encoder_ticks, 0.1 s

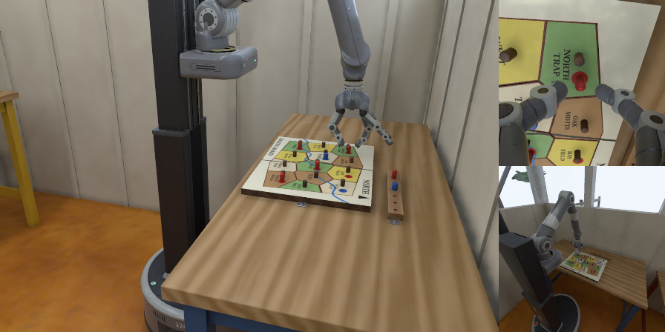R joints 6 43 5 117 -21 20 4, 538 -17 63, 5 -2 -100, 100 5 5, 32, tips 0 -29 176, 30 123 159, 0 26 178, -30 124 157. Torso joints 916. Base. Camera 586 -1352 517, -27 88 -39, 96 29 1
2117,2543,2107,3378,1814,2280,2097,32,0,-29,176,30,123,159,0,26,178,-30,124,157,916,0,0,2048

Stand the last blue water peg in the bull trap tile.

2161,2520,2126,3356,1803,2342,2043,33,0,-30,176,30,125,157,0,26,178,-30,125,157,916,0,0,2048
